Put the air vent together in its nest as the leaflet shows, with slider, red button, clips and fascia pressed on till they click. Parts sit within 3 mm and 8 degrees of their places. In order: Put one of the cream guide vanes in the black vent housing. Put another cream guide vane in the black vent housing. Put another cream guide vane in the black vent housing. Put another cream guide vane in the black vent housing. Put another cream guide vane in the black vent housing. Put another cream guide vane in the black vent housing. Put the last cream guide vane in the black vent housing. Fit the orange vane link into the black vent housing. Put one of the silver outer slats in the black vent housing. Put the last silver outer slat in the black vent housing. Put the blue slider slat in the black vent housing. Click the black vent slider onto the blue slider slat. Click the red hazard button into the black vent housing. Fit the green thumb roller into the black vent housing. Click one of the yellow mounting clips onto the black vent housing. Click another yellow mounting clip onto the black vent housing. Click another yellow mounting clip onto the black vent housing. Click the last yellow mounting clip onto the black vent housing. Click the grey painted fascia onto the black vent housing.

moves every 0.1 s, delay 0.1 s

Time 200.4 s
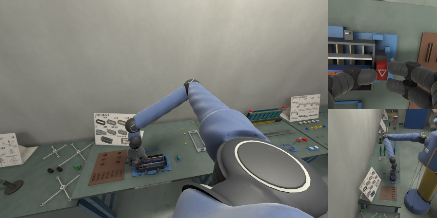C537 R450696354489599499402489483017t500479659i515518660m485518660e545572408

R526481503500502499500t500498500
R543490508500504498500e545490497
R555496512500506497500e556492494
R559498512500506497500e563493491
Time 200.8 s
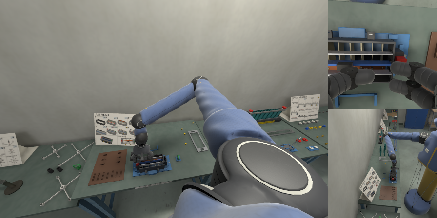C537 R466690358491600500401491488022t500477659i515521660m485521660e562567407

R560501512500506497500e565495487
R559502512500506497500e565494484
R559502511500506497500e566495480
R559503511500506497500e564496476
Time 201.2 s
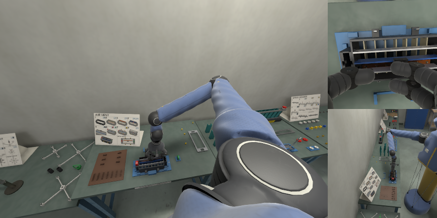C537 R491691364494600500400494497022t500477659i515521660m485522660e588565400

R559505512500505497500e563495473
R559507512500505497500e561493471
R558512512500506497500
R553517511500506497500
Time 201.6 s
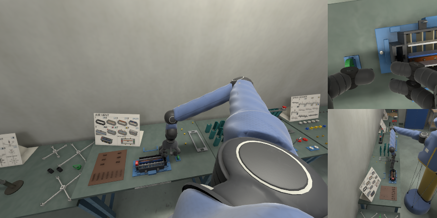C537 R516695369498600500400498505022t500477659i515522660m485522660e613563389

R542518509500504498500
R529515506500503499500
R514508502
hold
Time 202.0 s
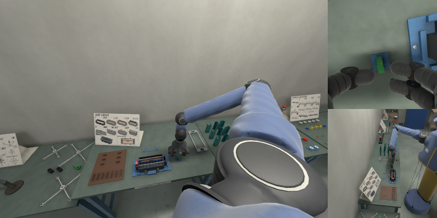C537 R529702373500600500400500510022t500477659i515521660m485522660e623563382

hold
hold
R500501498500493500500
R500503498500485500500
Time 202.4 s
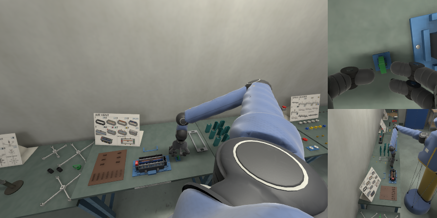C537 R529702372500600500400500506022t500477659i515522660m485522660e623563382

R500506499500482500500
R500509499501484500500
R500511498501490500500
R500510498
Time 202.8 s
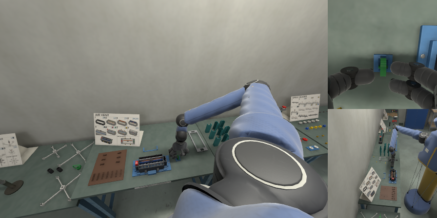C537 R529706372500600500401500484022t500477659i515522660m485522660e622565383

R499505499
R500501499500500500500
R500499498
hold
Rt500506500i500495500m500496500
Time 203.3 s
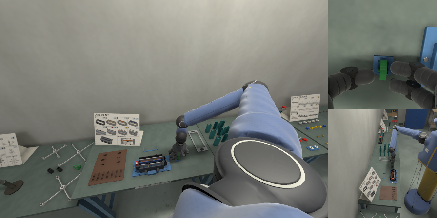C537 R529708372500600500401500484022t500477659i515522660m485522660e621565383

Rm500495500
Rt500506500i500495500m500495500
Rt500504500i500495500m500495500
Ri500495500m500495500
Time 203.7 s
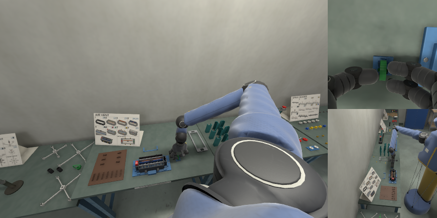C537 R529708372500600500401500484010t500483659i515516660m485516660e621565383

Rt500503500i500495500m500495500
Rt500503500i500495500m500495500
Rt500504500i500495500m500495500
Rt500502498i500497498m500497498
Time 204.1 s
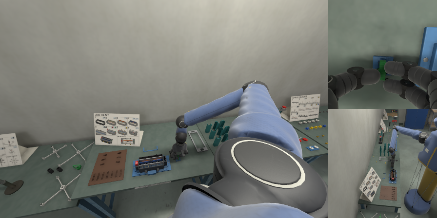C537 R529708372500600500401500484004t500486659i515512661m485512661e621565383

Rt500509493i500491494m500492494
Rt500515489i500486491m500487491
Rt500517489i500485490m500485490
Rt500517489i500483489m500483490
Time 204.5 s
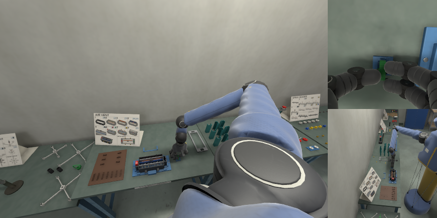C537 R529708372500600500401500484003t500486658i515512661m485512661e621565383

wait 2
R498486498
R494472496500500502500
R478465491499500508500
R463465485498500513500
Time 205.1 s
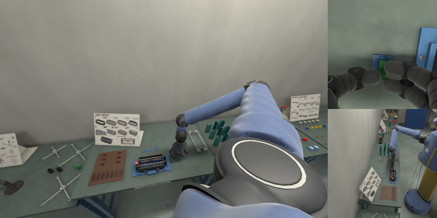C537 R527701371497600500401497484003t500486658i515512661m485512661e625563380

R453466481498500516500e510492492
R451470481497500517500
R460486485498500514500
R475502490498500510500
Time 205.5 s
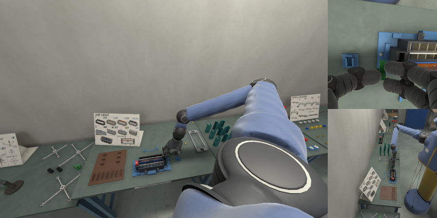C537 R508688365476597497404476484003t500487658i515512661m485512661e626561380

R487506494
hold
hold
R500499498500500501500
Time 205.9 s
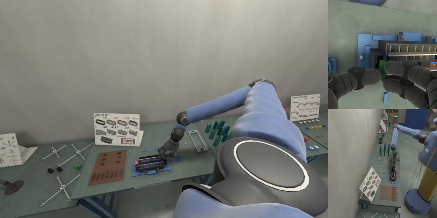C537 R503690363471595495406470485003t500487658i515512661m485512661e626562380

hold
R500499499
Rt500516490i500482488m500483488
hold
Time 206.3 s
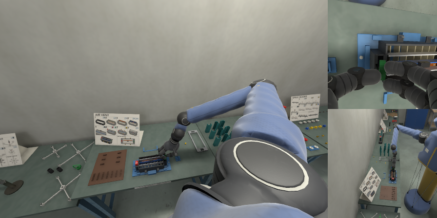C537 R503690363470595495406469485003t500486658i515512661m485512661e627562380

R499500499500500501500
R499502500499501504500
R500503500498501504500
R501502499499501503500
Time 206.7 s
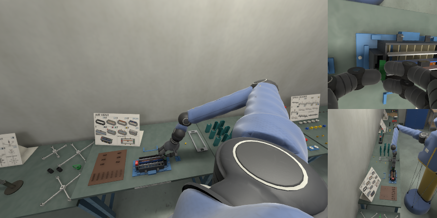C537 R503692363466594494407466486003t500486658i515512661m485512661e629562378

R500501499
R501501499
R502501499
hold
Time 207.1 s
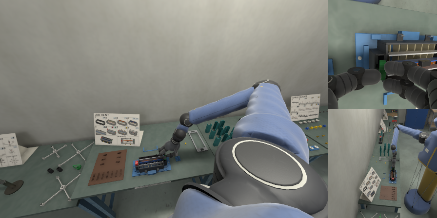C537 R503693363465594494407465487003t500486658i515512661m485512661e630562377

R501499498500500499500
R500499498500500496500
R498500498501500494500
R496500498501500494500
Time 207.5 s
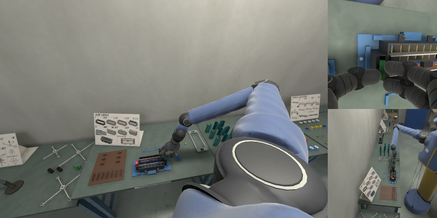C537 R503693363469595494406469486003t500486658i515512661m485512661e626562380

R496499499501500494500t500516491m500482488
R497499498501500493500
R497499498502500493500
R497499498502500494500
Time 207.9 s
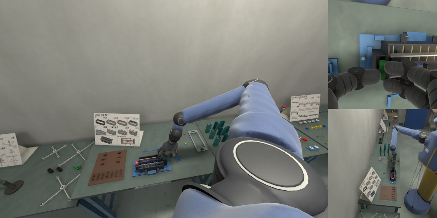C537 R503693363478597496404478486003t500486658i515512661m485512661e618564385

R497500498501500494500
R497500498501500493500
R497500498501500493500e477498515
R497501499501500494500
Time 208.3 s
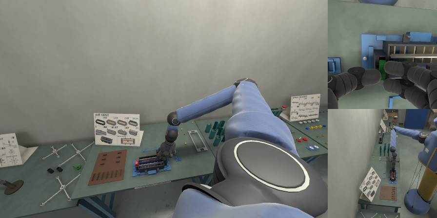C537 R502694363486599497402486486003t500486658i515512661m485512661e609564391

R497502499501500494500
R498502498501500493500
R498501498501500495500
hold
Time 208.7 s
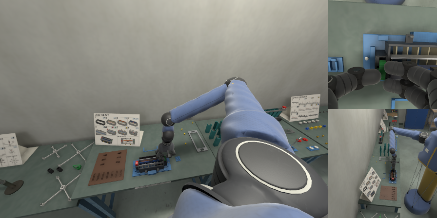C537 R501695363494600498401494486003t500486658i515512661m485512661e599565396

R500499498501500499500
hold
hold
R499499499500499499500
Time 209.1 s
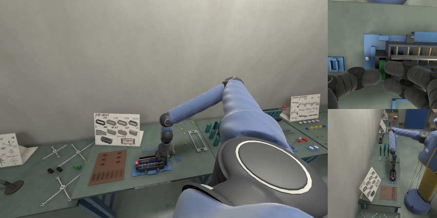C537 R501695363495600499401495486003t500486658i515512661m485512661e598565396

R499500498501498498500
R499501498501499498500
R500503498t500515492i500482487
R500504498500500499500
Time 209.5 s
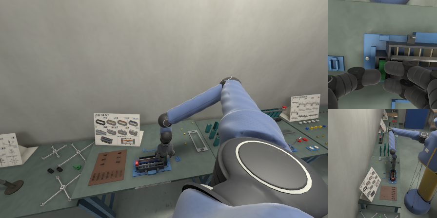C537 R501697363497600500401497484003t500486658i515512661m485512661e596566398

R500504498
R500503499
hold
hold
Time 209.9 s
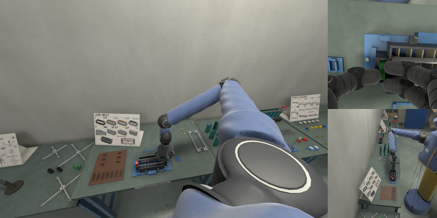C537 R501698363498600500401498484003t500486658i515512661m485512661e595567398

hold
Rt500508496i500490494m500491494
Rt500500499i500499500m500499500
Rt500498500i500502500m500502500
Rt500497500i500503500m500503500
Rt500495500i500505500m500505500
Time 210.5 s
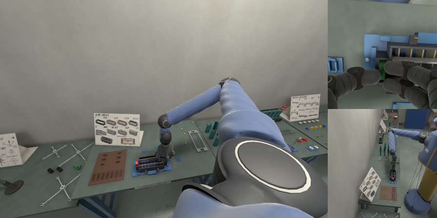C537 R501698363498600500401498484006t500485658i515513661m485513661e595567398

Ri500505499m500505499
Rt500498500i500504499
hold
hold
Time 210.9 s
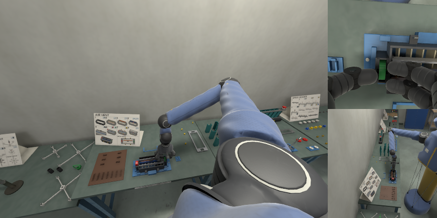C537 R501698363498600500401498484014t500481658i515518660m485518660e595567398

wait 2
R500498498
R502493501
R507486506499499500500
R517485516497497499500
R530492528495495497500
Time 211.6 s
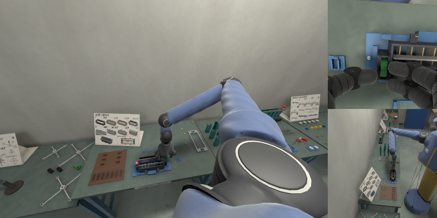C537 R504695365498600498402498483014t500481658i515518660m485518660e601564395

R539500537494494496500e536491482
R542505540494494496500e532493483
R541508541494494496500e523494487
R541510541494494496500
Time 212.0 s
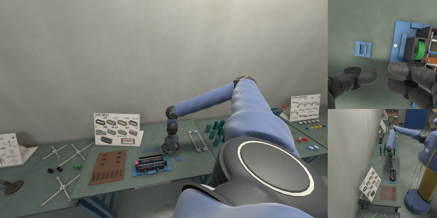C537 R519695381503599490403500475014t500481658i515518660m485518660e613560389

R541511540495494495500
R541513539495494495500
R540515539495493495500
R539517538495493495500e492501505
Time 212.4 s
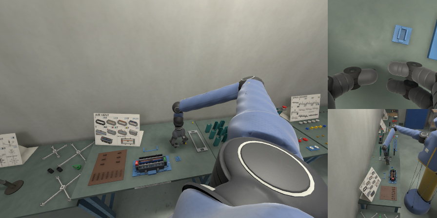C537 R537701398510598481406503466014t500481658i515518660m485518660e616561387

R533518532497495495500
R523516523498496496500
R514512513
R505504505
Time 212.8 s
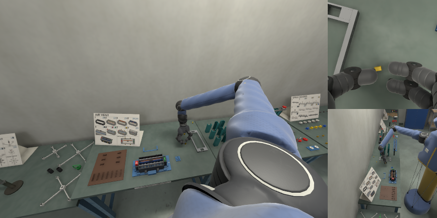C537 R549709410517596476409506459014t500481658i515518660m485518660e612562389

hold
hold
hold
R499505498
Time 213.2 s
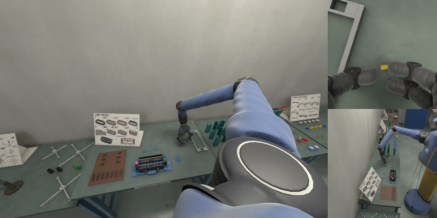C537 R550710411517596477409506458014t500481658i515518660m485518660e612562389

R499511498
R499511498
R499508499500500500500
hold
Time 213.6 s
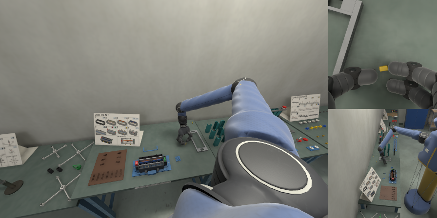C537 R550714411517596477409506458014t500481658i515518660m485518660e610564390

R500500498
hold
hold
Rt500505500i500496500m500496500
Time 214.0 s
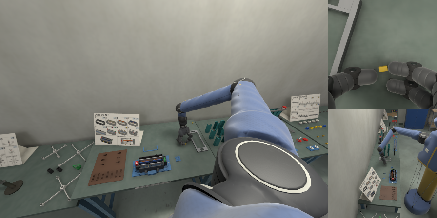C537 R550715411517596477409506458014t500481658i515518660m485518660e610564390

Rt500506500i500495500m500495500
Ri500495500m500495500
Rt500504500i500495500m500495500
Rt500499500i500500499m500495500
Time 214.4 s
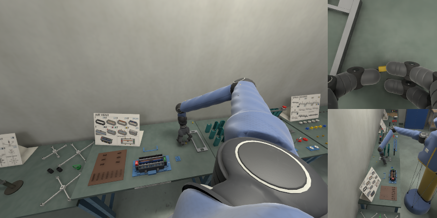C537 R550715411517596477409506458006t500485659i515515661m485513660e610564390

Ri500500499m500495500
Rt500500499i500498499m500500499
Rt500503498i500497499m500500499
Rt500505498i500495499m500499499
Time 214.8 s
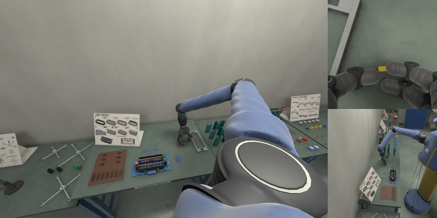C537 R550715411517596477409506458004t500485659i515514660m485509660e610564390

hold
Rt500504498i500495498
hold
hold
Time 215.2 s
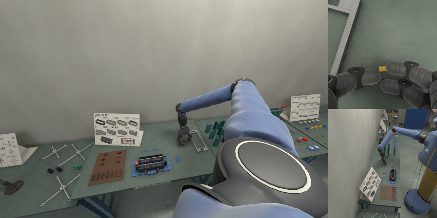C537 R550715411517596477409506458003t500486659i515515661m485508659e610564390

R495489496500501500500
R487478492500503500500
R473474485500506500500
R460476478499508500500e488496507
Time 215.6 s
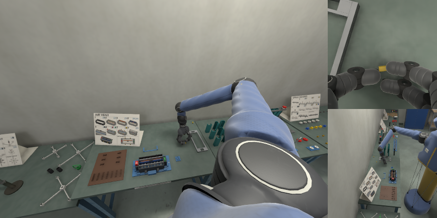C537 R546709409516596476408506461003t500486659i515515661m485508659e610563390

R452480475499509501500e481497511
R448482474499510501500t500504498i500494497
R448485473499511501500
R448487472499511501500
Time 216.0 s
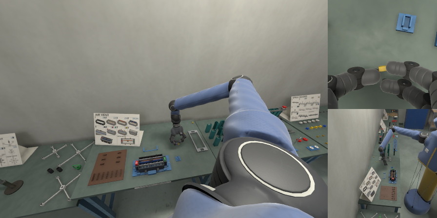C537 R526701399512596474404505474003t500486659i515515661m485508659e603562394

R449488472499511502500
R449488472499511502500e475501511
R449491472499511502500
R449494473499511502500
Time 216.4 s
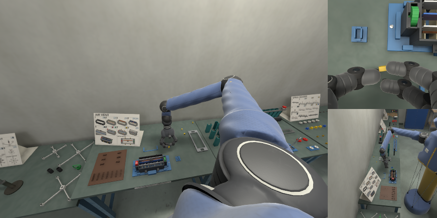C537 R504697387507596472401504490003t500486659i515515661m485508659e591563399

R453498475499510502500
R460501478499508501500
R475507485499505501500
R489510493500503501500e492505502
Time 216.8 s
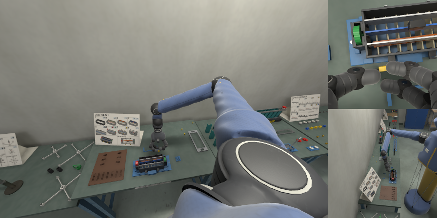C537 R486697378502596470400503503003t500486659i515515661m485508659e581568402

R498507497
hold
R501499499
hold
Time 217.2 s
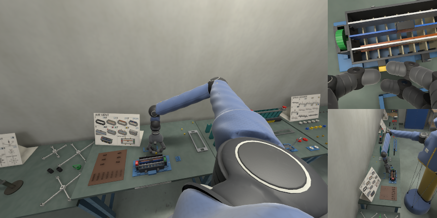C537 R485700377501596470400502505003t500486659i515515661m485508659e580568403

Ri500493496
hold
R500500498
R501501498502501501500
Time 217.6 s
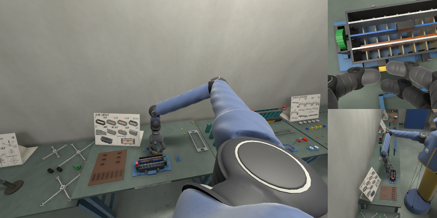C537 R485700377501596470400502505003t500486659i515515661m485508659e580568403

R501503498
R501503498501501501500
R500503498
R500503499
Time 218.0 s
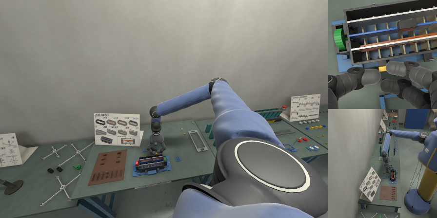C537 R485702377499596472400501506003t500486659i515515661m485508659e582569402

R499503499
R500501499501500500500
R500499498
hold
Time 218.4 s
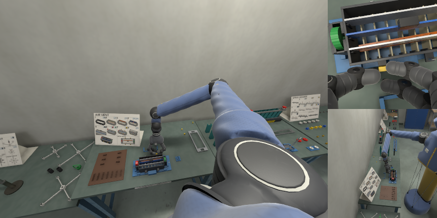C537 R485703377499596472400501506003t500486659i515515661m485508659e582569402

hold
R500500498t500505498i500491495m500498499
R499502498501499500500t500506497i500490494m500497498
R499503498t500507496
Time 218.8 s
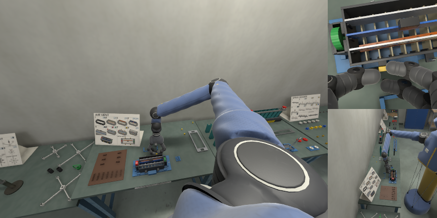C537 R485704377499596473400501506003t500486659i515515661m485507658e581570402

R500503498501500500500t500507496m500498499
R500503499
R501504499
R501505498
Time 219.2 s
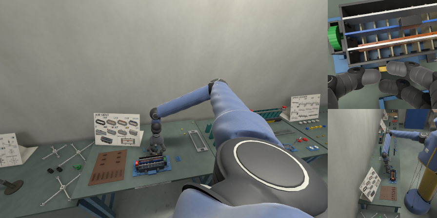C537 R485705377499596474400500505001t500486658i515515660m485505657e581570402

R501506498
hold
hold
R500503498
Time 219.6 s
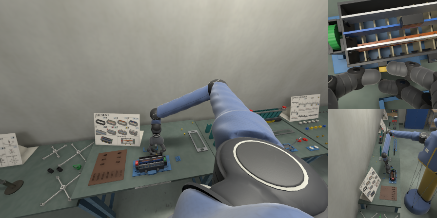C537 R485706377499596474400500505001t500486658i515515660m485505657e581571403

hold
Rt500505498i500492497
R500501498t500502499i500497499
R500499498t500499500i500501500m500501500
R500498498t500498500i500502500m500502500
R501496499t500496500i500504500m500504500
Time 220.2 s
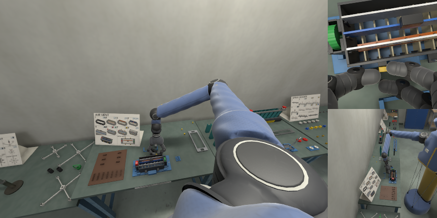C537 R485705377499596474400500505003t500485658i515516659m485505657e581571402

R503487500t500496500i500505500m500504500
R507478504500499500500i500502500m500508501
R518481516500497499500i500499500m500508502e517486496
R531489528500496499500m500507502e521487494
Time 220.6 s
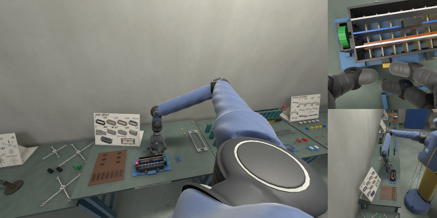C537 R489700380500597474400501504012t500482658i515519660m485513658e585567401

R540495537499495498500m500504502
R543498539499495498500
R542501540500495499500m500502501
R543503539500495499500e516495494
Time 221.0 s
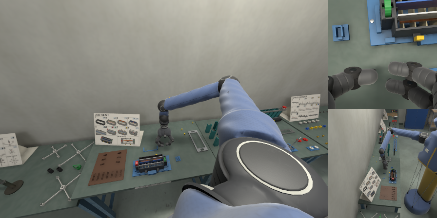C537 R506699396503596473400502497013t500481658i515518659m485517660e596564397

R543503539500494498500
R542502539501494498500
R542503539501495498500
R544504539500495498500e504497498
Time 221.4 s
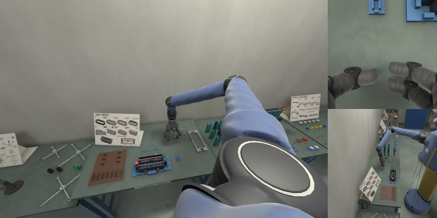C537 R524701414506596473401503489014t500481658i515518659m485517660e602562395

R544504539500494498500
R542506539501494498500
R542510538501495498500
R539513536501495498500
